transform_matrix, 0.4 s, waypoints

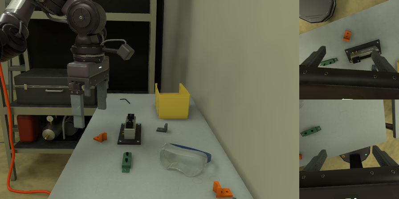R 441 47 255, 0 0 -100, 0 -100 0, 110. L 295 407 207, 0 0 -100, 18 98 0, 110. Base. Camera 686 -460 460, -20 93 -30, 98 22 2
right matrix: 1.000 0.000 -0.002 0.441 0.000 -1.000 -0.002 0.047 -0.002 0.002 -1.000 0.255; gripper: 0.110
left matrix: -0.984 0.178 -0.001 0.295 0.178 0.984 0.002 0.407 0.001 0.002 -1.000 0.207; gripper: 0.110
base: 0.000 0.000 0.000

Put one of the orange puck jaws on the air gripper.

right matrix: 1.000 0.000 -0.001 0.441 0.000 -1.000 -0.001 0.048 -0.001 0.001 -1.000 0.254
left matrix: -0.966 0.258 -0.001 0.302 0.258 0.966 -0.002 0.400 0.001 -0.002 -1.000 0.154
